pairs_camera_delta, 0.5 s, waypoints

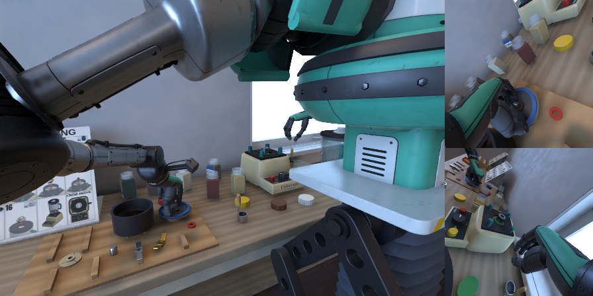R 311 -46 958, -23 94 25, -97 -24 0, 10, tips 15 35 124, 21 59 125, 4 60 125, -12 60 122, -27 62 109. L -138 184 635, 3 97 24, -13 24 -96, 20, tips 17 -23 107, 17 -71 107, 6 -44 74, -10 -40 66, -21 -39 60. Base. Camera 343, -3 -97 -24

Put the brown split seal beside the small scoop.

R: grip=+1 thumb thumb_x=+0 thumb_y=+0 thumb_z=+0 index index_x=+0 index_y=+0 index_z=+0 middle middle_x=+0 middle_y=+0 middle_z=+0 ring ring_x=+0 ring_y=+0 ring_z=+0 little little_x=+0 little_y=+0 little_z=+0 | L: position x=+0 y=+0 z=+0 grip=-8 thumb thumb_x=+1 thumb_y=-5 thumb_z=+0 index index_x=+1 index_y=+6 index_z=+0 middle middle_x=+0 middle_y=+0 middle_z=+0 ring ring_x=+0 ring_y=+0 ring_z=+0 little little_x=+0 little_y=+0 little_z=-1 | base forward=+0 left=+0 turn_left=+0.0
